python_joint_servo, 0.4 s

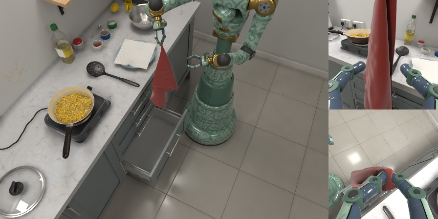R joints 59 48 -23 107 75 -94 65, 445 -195 1306, 51 40 -76, 82 -50 29, 0, tips 0 0 97, 0 6 99. L joints 13 0 -18 111 61 -57 45, 394 -75 1185, 42 -90 -9, -91 -42 1, 36, tips 0 23 96, 0 -23 97. Torso joints 581. Camera 1258 266 2193, -47 -27 -84, -45 89 -3
right.servo_j([1.024, 0.830, -0.396, 1.861, 1.307, -1.646, 1.140])
right.gripper.move(0.000)
right.move_thumb(0.000, 0.000, 0.097)
right.move_index(0.000, 0.006, 0.099)
left.servo_j([0.231, -0.007, -0.317, 1.937, 1.073, -0.992, 0.787])
left.gripper.move(0.036)
left.move_thumb(0.000, 0.023, 0.096)
left.move_index(0.000, -0.023, 0.097)
torso.move(0.581)

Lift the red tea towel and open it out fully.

right.servo_j([1.124, 0.814, -0.508, 1.826, 1.273, -1.737, 0.903])
right.move_thumb(0.000, 0.019, 0.085)
right.move_index(0.000, -0.023, 0.079)
left.move_index(0.000, -0.024, 0.097)
